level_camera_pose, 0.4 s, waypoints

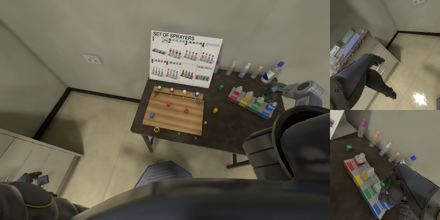R 564 631 425, -1 100 1, 14 -1 99, 13, tips 18 26 107, 17 65 108, 6 45 63, -10 43 56, -22 41 51. L -453 579 -13, 0 100 0, 79 0 -61, 96, tips 15 12 123, 21 -106 124, 4 -106 125, -13 -107 122, -28 -104 102. Base. Camera 743, 0 88 47, 100 0 0
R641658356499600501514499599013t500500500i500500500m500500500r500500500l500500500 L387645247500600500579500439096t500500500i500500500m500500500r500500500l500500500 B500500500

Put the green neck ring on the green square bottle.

R642661357500600501515499599000t500505497i501492496
